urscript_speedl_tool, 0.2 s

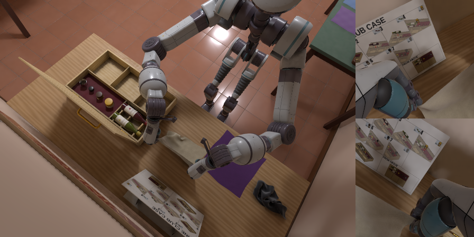R -22 1209 406, 20 96 17, -51 25 -82, 0, tips 20 51 153, 30 64 155, 6 61 152. L 184 1213 255, 4 95 30, 67 -25 70, 0, tips 18 -61 149, 31 -63 155, 3 -61 154. Base. Camera 2197, 7 91 40, 100 -8 0

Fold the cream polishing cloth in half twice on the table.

speedl(in_tool([-0.004, 0.039, 0.017, 0.06, 0.01, 0.02]), a=5) # right
rq_move(255) # right
set_thumb([0.000, 0.000, 0.000]) # right
set_index([0.000, 0.000, 0.000]) # right
set_middle([0.000, 0.000, 0.000]) # right
speedl(in_tool([-0.006, -0.037, 0.018, -0.04, 0.00, 0.01]), a=5) # left
rq_move(255) # left
set_thumb([0.000, 0.000, 0.000]) # left
set_index([0.000, 0.000, 0.000]) # left
set_middle([0.000, 0.000, 0.000]) # left
set_base([0.000, 0.000, 0.00])
